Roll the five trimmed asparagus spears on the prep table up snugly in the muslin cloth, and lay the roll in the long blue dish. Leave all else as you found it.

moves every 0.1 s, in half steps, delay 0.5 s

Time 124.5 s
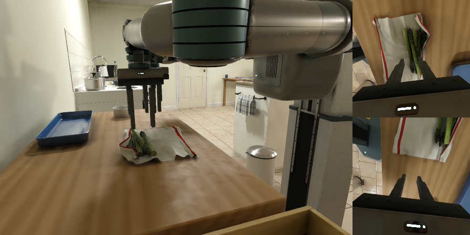C514 R476546458500600500404500472040e490485541 L473546404500600500404500471049e511487329

hold
L502498501500500500497
hold
L502498501500500500497
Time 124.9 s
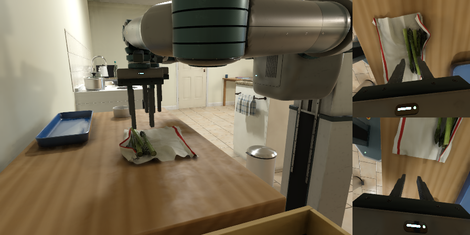C514 R476546458500600500404500472040e490485541 L473546404501600500404500471043e511487330

hold
R501498498500500500503 L502498497500500500496
R492498487500502500500 L501496484500498500500
R482498473500506500494 L501494469500494500500
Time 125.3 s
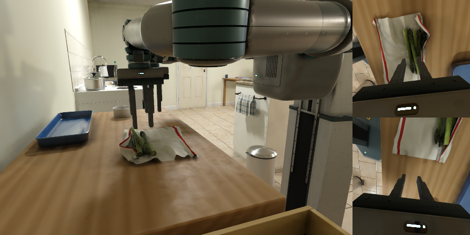C514 R476546458500600500404500472040e490485541 L473546404501600500404501471037e511487329

R470498456500510500500 L500492450500492500500
R460496445499514502496 L500492435499488502500e529494457
R459496439499516502500 L500492428499488502500e534492453
R461496440499516502500 L500492428500488500503e534490453
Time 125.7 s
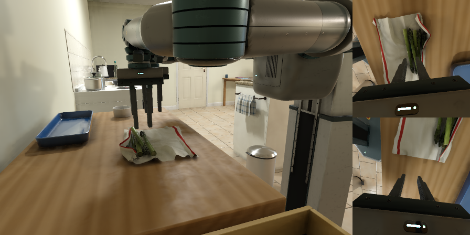C514 R475546458500600500404500472043e489485541 L473546404501600500404501471030e511487330

R464498442499516502500 L501492431500488500500
R465500441499516502495 L501494433500486500500
R467496437501516503500 L499494437500486500500
R470498437501516503500 L499498437500488500500
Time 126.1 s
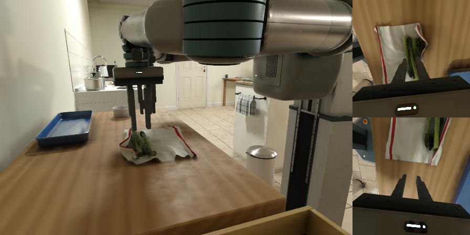C514 R470546450500600500403500477035e487485534 L473545396500600499406500466030e515487324

R476508436 L497510436
R478520440499508502500 L498524438500496500504
R486534457 L500536457
R491542477 L503542478499500502497
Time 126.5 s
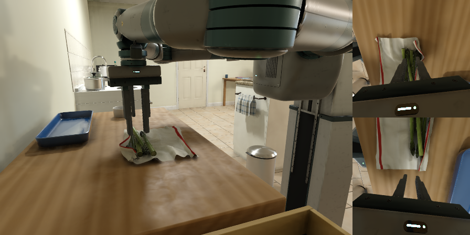C514 R464546440500600500401500487030e485485523 L473545384500600500409500459033e521485316

R499542494 L502538497499500502500
R501536503 L501530503
R502522504 L501520503
hold
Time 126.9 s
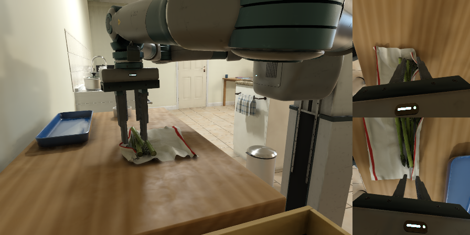C514 R459548429500600501400500493030e484485511 L472547373501600500411501455037e527486310

hold
R502500501
hold
hold
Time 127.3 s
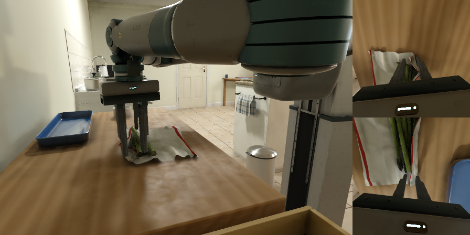C514 R458555427500600500400500494030e484489508 L472554371500600500411500455034e529490308

hold
hold
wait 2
R502498504 L502496504
hold
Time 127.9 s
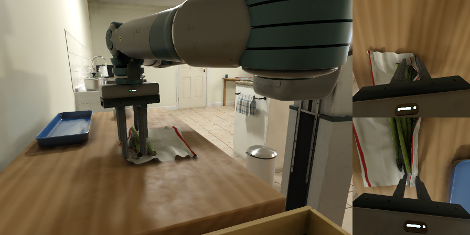C514 R458556427500600500400500494030e484490508 L472555371500600500411500455034e529491308

hold
R501498503500500500493 L502500504500500500493
L505502503
L505502503500500500493
R501498503500500500504
L502498501498500499494
R502498501500500500504
R502498501500500500504
R502498501500500500504
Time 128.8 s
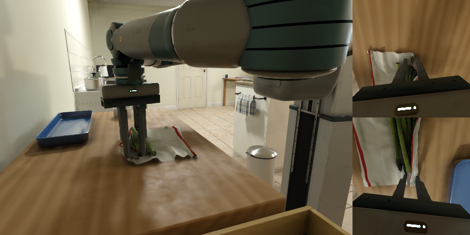C514 R458556427500600500400500494030e484490508 L472555372500600500411500455020e529491308

R502498501500500500506
hold
hold
R503498502500500500495 L502498504500500500495
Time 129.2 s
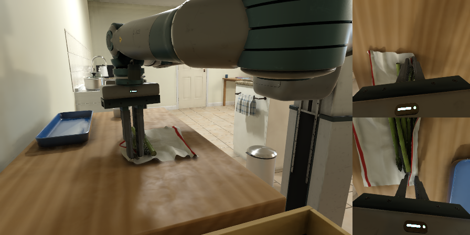C514 R458556427500600500400500494018e484490508 L472555371501600500411500455014e529491309

hold
R503498502500500500497
L502498501500500500497
R501498503500500500506
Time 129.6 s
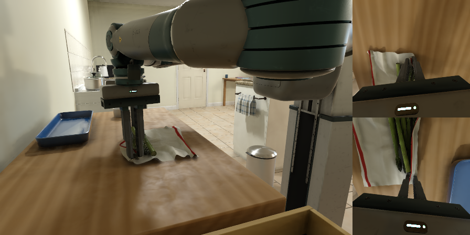C514 R458556427500600501400500494014e484490508 L472555371501600499411500455014e529491309

L502498501500500500506
R502498501500500500497 L503498502499500502497
L503496502499500502497
hold
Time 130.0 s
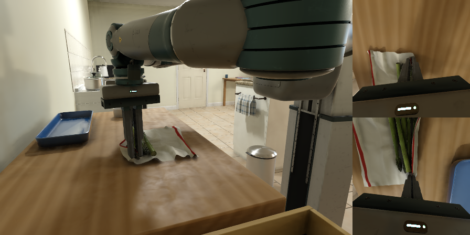C514 R458556427500600501400500494002e484490508 L472555372501600500411501455002e529491309

hold
L501498503500500500497
R502498504499500502497
hold
